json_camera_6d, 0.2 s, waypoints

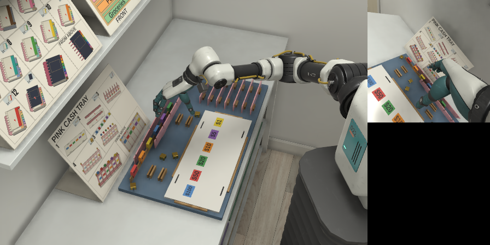R -30 -35 1494, 2 73 68, -100 4 -2, 96, tips 15 -12 123, 21 106 124, 4 106 125, -13 107 122, -28 104 102. Base. Camera 1261, -2 -71 -70
{"arm": {"position": [-0.030, -0.035, 1.494], "rotation": [0.047, 0.679, -0.733, -0.999, 0.044, -0.023], "gripper": 0.096, "thumb": [0.015, -0.012, 0.123], "index": [0.021, 0.106, 0.124], "middle": [0.004, 0.106, 0.125], "ring": [-0.013, 0.107, 0.122], "little": [-0.028, 0.104, 0.102]}, "base": [0.000, 0.000, 0.000]}

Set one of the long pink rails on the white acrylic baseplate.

{"arm": {"position": [-0.044, -0.052, 1.549], "rotation": [-0.075, 0.674, -0.735, -0.997, -0.055, 0.051], "gripper": 0.096, "thumb": [0.015, -0.012, 0.123], "index": [0.021, 0.106, 0.124], "middle": [0.004, 0.106, 0.125], "ring": [-0.013, 0.107, 0.122], "little": [-0.028, 0.104, 0.102]}, "base": [0.000, 0.000, 0.000]}
